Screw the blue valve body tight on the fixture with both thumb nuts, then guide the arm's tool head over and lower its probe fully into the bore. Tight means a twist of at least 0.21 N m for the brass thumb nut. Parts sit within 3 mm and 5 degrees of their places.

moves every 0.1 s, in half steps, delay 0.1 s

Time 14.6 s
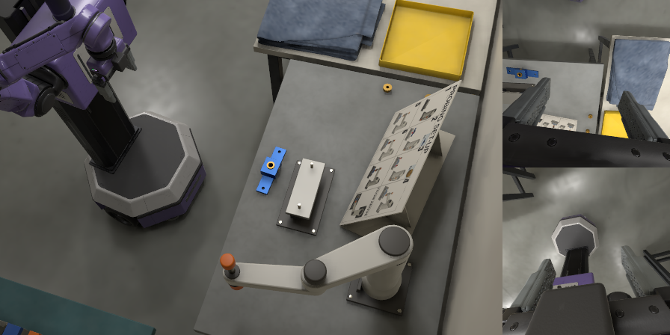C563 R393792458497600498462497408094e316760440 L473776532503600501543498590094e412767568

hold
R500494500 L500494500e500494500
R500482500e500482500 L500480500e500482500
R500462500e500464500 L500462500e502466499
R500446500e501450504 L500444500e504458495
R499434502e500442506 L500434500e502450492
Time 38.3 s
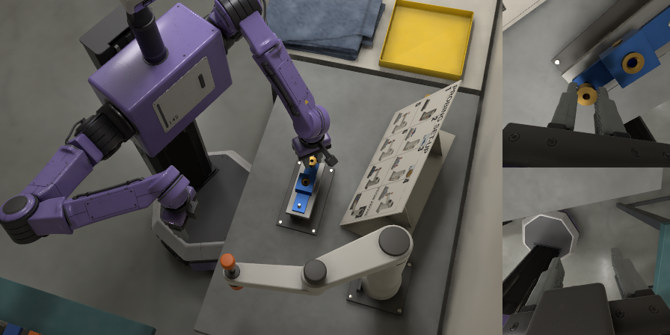C563 R432836380497600497474497404068e350783366 L512862435497600502408498461026e474747479

L502510501
L500512500
L500514500
L500512500e511502499
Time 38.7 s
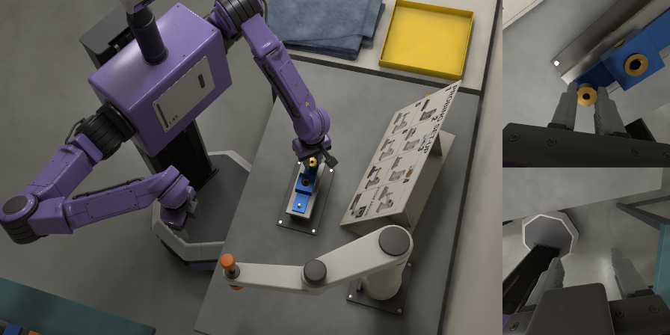C563 R432836380497600497474497404068e350783366 L512863435497600502408498461026e474748478

L500510500e512502501
L502510501
hold
L502500499
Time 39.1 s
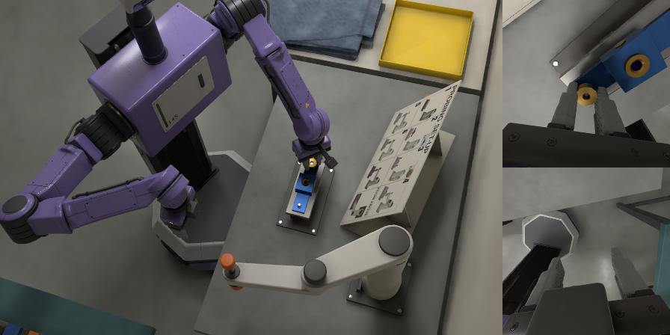C563 R432836380497600497474497404068e350783366 L512864435497600502408497461026e476748478

L502500501
hold
hold
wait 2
L502502501500548500500
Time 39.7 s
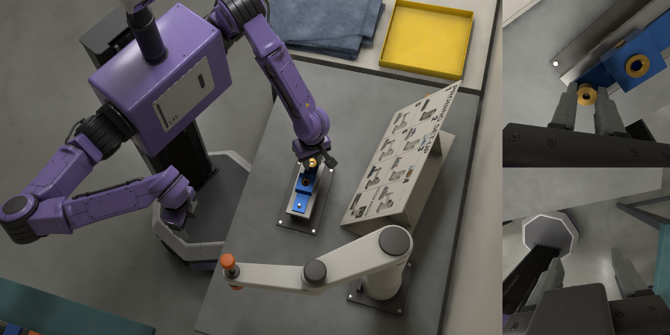C563 R432836380497600497474497404068e350783366 L512864435497600502408497461026e476748478

L502502501500598500500
L502502501500638500500
L502502501500650500500
L502502501500652500500e567502541
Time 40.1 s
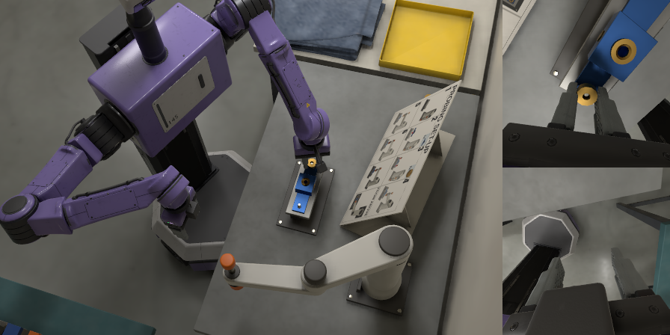C563 R432836380497600497474497404068e350783366 L512864435498600503400498503026e480748481

L502502501500652500500
L502502499499652502500
L501502498499652502500
L501502498499652502500e573520545
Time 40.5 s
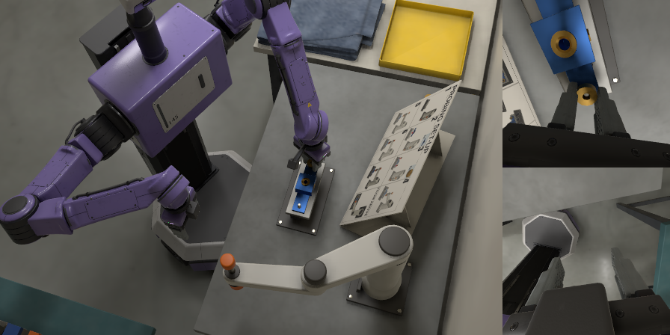C563 R432836380497600497474497404068e350783366 L512864436502600504448498586026e494749489

L500502500499652502500
L500502500499652502500
L500500500499654502500e573540545
L500500500500654500500
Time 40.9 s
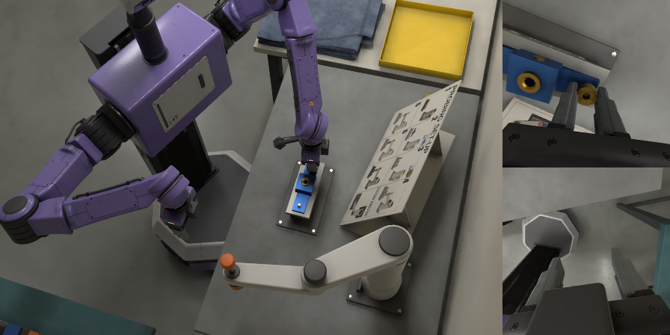C563 R432836380497600497474497404068e350783366 L513864436504600501534498594026e505753496

L500502500502652501500e569550544
L499502502502652501500
L499502502502652501500
L499502502500652500500e551554535
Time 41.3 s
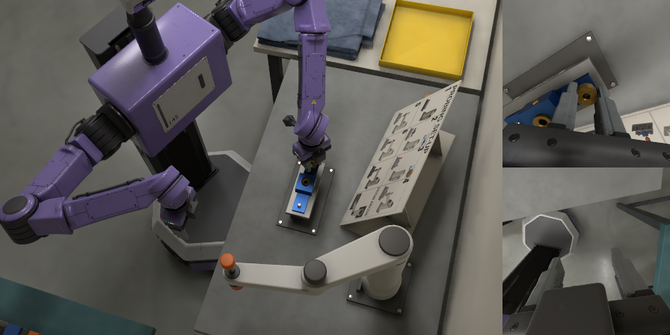C563 R432836380497600497474497404068e350783366 L513864436504600498590498543026e513759502

L499502502500652500500
L499500502500652500500e542556528
L499500504502652501500
L501500504500652500500e533554524
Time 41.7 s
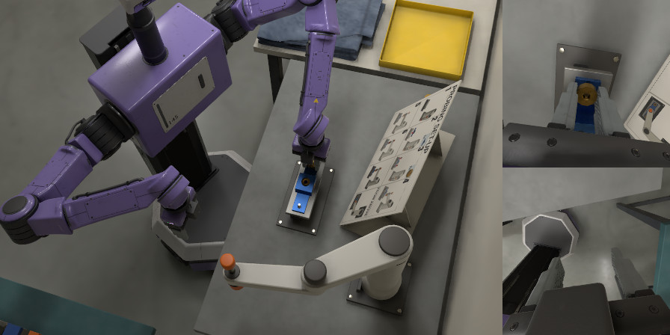C563 R432836380497600497474497404068e350783366 L513864435501600496590498457026e521768507

L501500504500652500500
L501500504500654500500e527552522
L503500505501654498500
L503500505500654500500e520548516
